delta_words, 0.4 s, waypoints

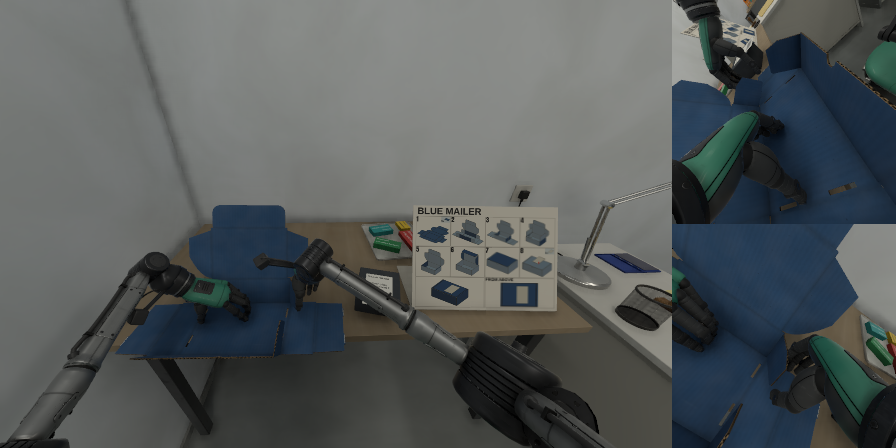R -94 476 423, -14 98 -12, -12 10 99, 38, tips 15 20 124, 21 74 125, 4 73 125, -13 74 121, -28 76 109. L -296 525 397, 1 99 13, -99 2 -12, 96, tips 14 12 123, 21 -103 125, 4 -104 124, -13 -105 121, -27 -101 104. Base. Camera 1289, 1 50 87, 100 -1 0

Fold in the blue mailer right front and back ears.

R left 69 down 27 near 2 tipaway 8 cw 5 tipright 7t500500500i500499500m500500500r500500500l500500500 L left 2 down 17 near 1 tipnear 1 tipleft 1 close 1t501498501i500500500m500500501r500500500l500498500 B500500500
